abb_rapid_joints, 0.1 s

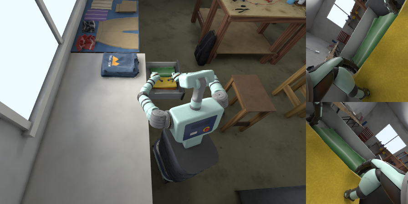R joints 82 44 -82 87 53 -83 122, 656 -157 704, 14 -4 -99, 94 -32 14, 54, tips 13 6 105, 18 72 106, 3 73 105. L joints 77 22 -58 57 42 -59 54, 721 40 703, 19 11 -98, -93 34 -14, 54, tips 13 -6 104, 18 -73 105, 3 -73 105. Torso joints 135. Base. Camera -257 466 1932, 48 -23 -85, -34 -94 6
T_ROB_R: MoveAbsJ [81.8,44.5,-82.2,86.9,52.7,-83.2,121.9], vmax, fine, tool0;
T_ROB_R: g_MoveTo 54.2;
T_ROB_R: Set_thumb [12.7,5.9,104.6];
T_ROB_R: Set_index [17.7,72.4,105.7];
T_ROB_R: Set_middle [3.5,73.0,104.8];
T_ROB_L: MoveAbsJ [76.5,22.0,-57.9,57.4,42.3,-58.5,54.1], vmax, fine, tool0;
T_ROB_L: g_MoveTo 54.0;
T_ROB_L: Set_thumb [12.6,-6.2,104.1];
T_ROB_L: Set_index [17.7,-72.8,105.4];
T_ROB_L: Set_middle [3.3,-72.8,105.4];
Set_torso [134.8];
Set_base [0.0,0.0,0.0];

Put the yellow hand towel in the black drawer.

T_ROB_R: MoveAbsJ [82.4,44.7,-81.7,86.9,54.2,-83.4,120.8], vmax, fine, tool0;
T_ROB_R: Set_thumb [12.5,6.0,104.6];
T_ROB_R: Set_index [17.7,72.3,105.7];
T_ROB_R: Set_middle [3.6,73.7,104.9];
T_ROB_L: MoveAbsJ [77.1,22.0,-57.7,57.4,43.0,-59.7,53.8], vmax, fine, tool0;
T_ROB_L: g_MoveTo 54.4;
T_ROB_L: Set_thumb [12.6,-6.2,104.0];
T_ROB_L: Set_index [17.7,-72.5,105.4];
T_ROB_L: Set_middle [3.5,-72.5,104.9];
